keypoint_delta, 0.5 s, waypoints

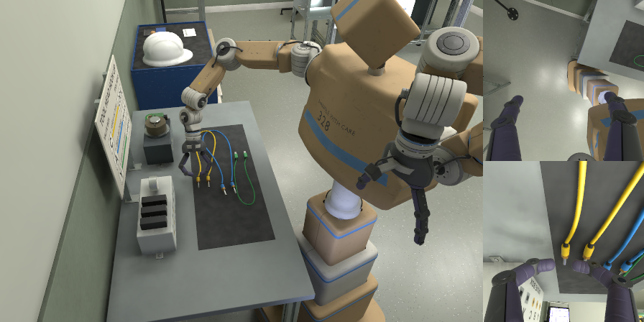R -182 946 993, 6 88 -46, 99 0 12, 23, tips 0 -20 130, 0 19 131. L 272 502 436, 0 100 0, -46 0 89, 126, tips 0 75 146, 0 -74 147. Base. Camera 975, -1 66 75, 100 1 0

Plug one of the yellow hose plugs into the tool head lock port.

R500502500500499500500499499t500500500i500500500 L500500500 B500500500
